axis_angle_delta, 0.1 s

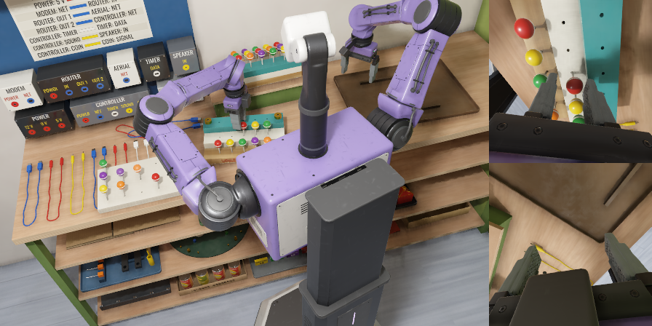R 441 -440 170, 0 1 -100, -90 -44 0, 94. L 496 -4 124, 0 -1 -100, 68 -73 1, 38. Base. Camera -591 426 1159, 64 -25 -73, -46 -89 -9

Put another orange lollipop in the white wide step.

right position: 0.0 0.1 0.0; rotation: -0.33 -0.65 -0.69 0.1; gripper: 9.4
left position: 0.6 6.0 1.2; rotation: 0.02 1.00 0.03 0.2
base: 0.0 0.0 0.0
